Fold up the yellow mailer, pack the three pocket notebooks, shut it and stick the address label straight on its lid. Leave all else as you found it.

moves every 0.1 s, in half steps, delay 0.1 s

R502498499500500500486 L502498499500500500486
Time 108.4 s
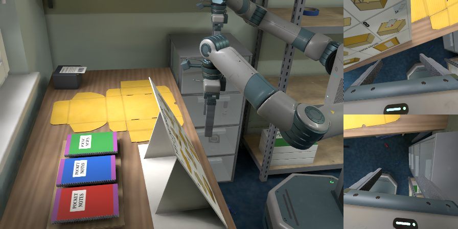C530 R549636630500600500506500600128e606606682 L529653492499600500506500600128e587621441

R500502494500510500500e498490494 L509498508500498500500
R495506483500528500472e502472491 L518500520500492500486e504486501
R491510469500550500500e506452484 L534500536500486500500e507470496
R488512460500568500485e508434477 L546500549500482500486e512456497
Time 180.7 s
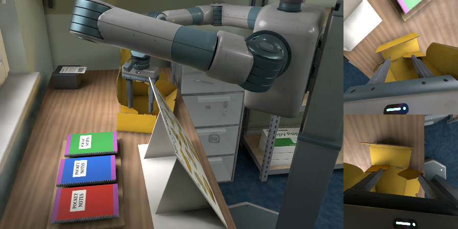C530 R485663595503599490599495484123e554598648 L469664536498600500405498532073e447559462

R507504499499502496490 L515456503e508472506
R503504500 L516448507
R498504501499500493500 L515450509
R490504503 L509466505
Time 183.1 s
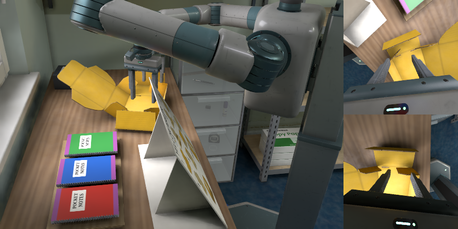C530 R479662596500599490598498483068e552597647 L472655536500600500403500526060e448553460

L508552460500468500492
L512558483e494532508
L514554504500494500494
L516538529
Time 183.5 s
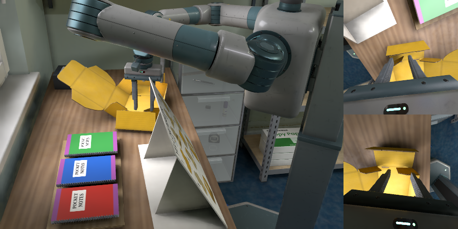C530 R479662596500599490598498483068e552597647 L473662530500600500400500508049e447557458

L514520548
L510506562
L508498563
L507486543
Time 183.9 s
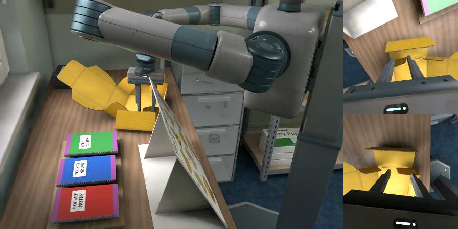C530 R479662596500599490598498483068e552597647 L475666535500600500400500507043e447560465

L504468517500500500496
L500444497
L498430491503500500493e506456472
L478444518514500499500e499476462
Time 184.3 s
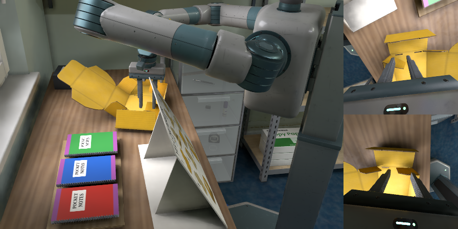C530 R479662596500599490598498483068e552597647 L476663540500600500400500507039e448558469

L455472550529500497496e491510458
L437508578537500498500e484548464
L429536587539500497500e481568474
L432562587534500498500e484580493
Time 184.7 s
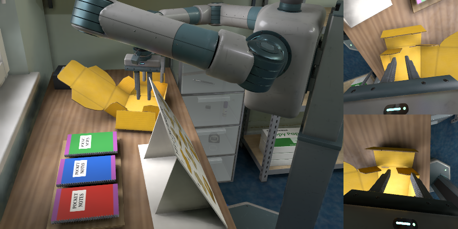C530 R479662596500599490598498483068e552597647 L471656546501599511400500507030e447557463

L440580581530500499500
L453598565521500501500
L466608546514500501503
L480592527508500501500
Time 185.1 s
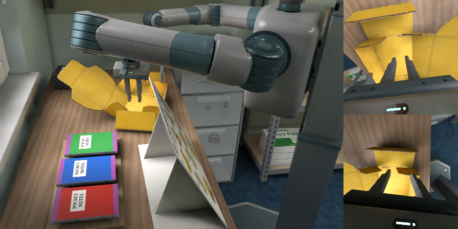C530 R479662596500599490598498483068e552597647 L461667559503596527400501507030e445569463

R504518499 L492566512506500501496
R507508499 L498540504
R513496500501500504512 L500524500
R522486498
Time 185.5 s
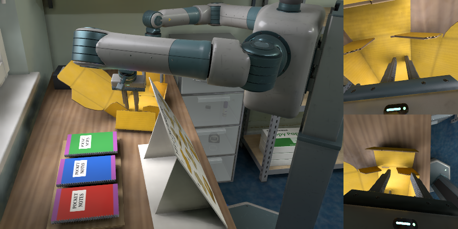C530 R479662596500599490598498483069e552597647 L458679562503595530400500507029e445579465

R529474494500500503526
R537462488e520474515
R545454479500498503506e524474517
R556462454496492514500
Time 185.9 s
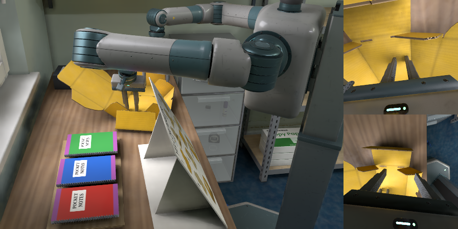C530 R483659595499599490599500483096e554596649 L458679562503595531400500507029e445579464

R565480428490484526500
R561504416489480537500
R549522418487482544500
R530534426488488549500
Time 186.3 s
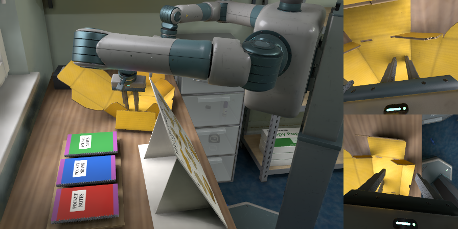C530 R492655587488598487599511489102e562596653 L458679562503595531400500507029e445579465

R519538438488492549505
R510528456491494536500
hold
R501506489496498508497
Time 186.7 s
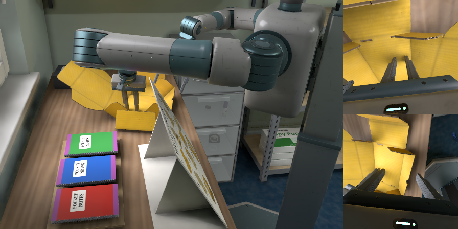C530 R496660576464591480593536493107e574606655 L458679562503595531400500508029e445579465

hold
hold
hold
hold
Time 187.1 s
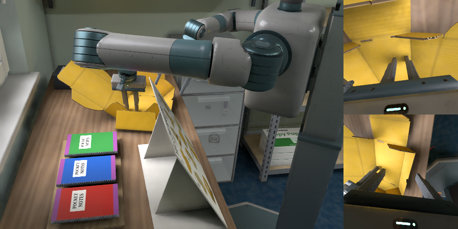C530 R496661575462590479592538493104e574606655 L458679562503595531400500508029e445579465

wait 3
R500500500
hold
hold
R477512501497500513500
R458522503495500522500
R451518504492498522500
R457502504
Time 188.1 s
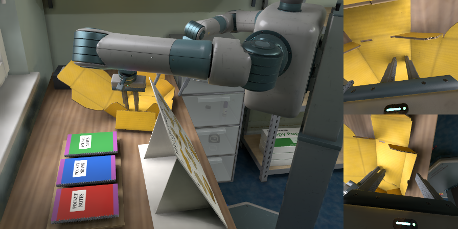C530 R493663576458588478591542493104e576608655 L458679562503595531400500508029e445579465

R463490502494498508500
R464488501493498501500
R462496501491496489500e468482495
R460508502487494475488
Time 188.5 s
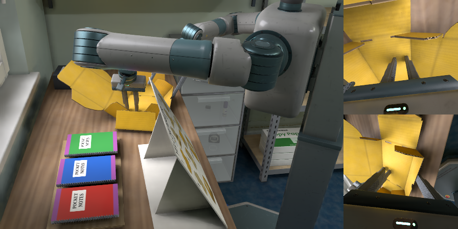C530 R487663576453584474588547493104e577610655 L458679562503595531400500508029e445579465

R466524502488496463500
R474540500489498455485
R487556500492500452500
R496568498495500453487
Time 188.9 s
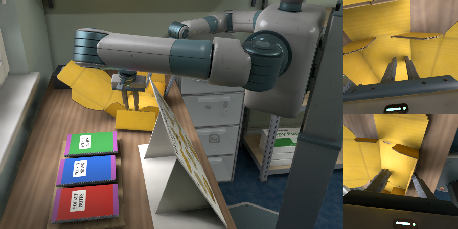C530 R482665577468589468595531492079e568607653 L458679562502595531400500507029e445579465

R503572500494500455500
R507572499494500461493
R506564501494500471500 L503508497
R503556500498500481500 L503494497
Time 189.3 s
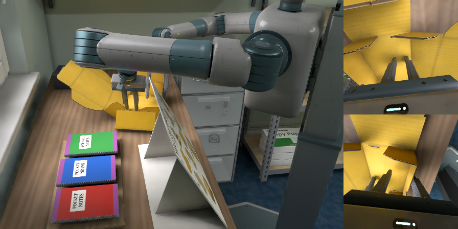C530 R482675577493593464600504492062e558609648 L458679562502595531400500507028e445579465

R504534502 L500472497
L498446494497502500519e502460496
L486418486490502500500
L477404472483502501534
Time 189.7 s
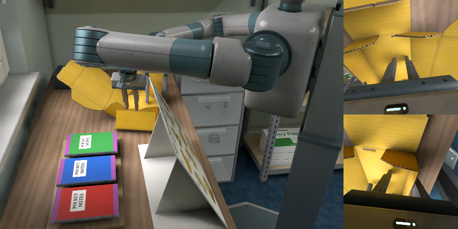C530 R482678577498592462600499492060e556611646 L458676562502595531400500508035e445577464

L469394463476500502500
L469392453470500501518
L467404434467500501500
L468422417466500502507
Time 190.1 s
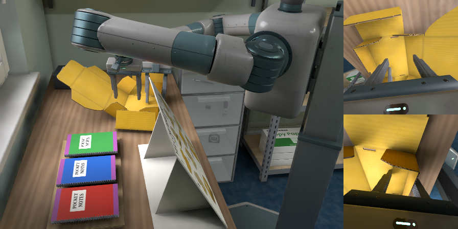C530 R482679577497592462600499492060e556611646 L454660557501598520400500508088e446565463

L472452409468500503500
L480476416473500502500e505466481
L487494441e503480487
hold
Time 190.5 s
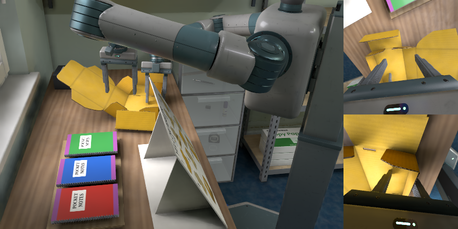C530 R482679577497592462600500492060e556611646 L449651544500600504400500508095e447557460

hold
hold
hold
hold
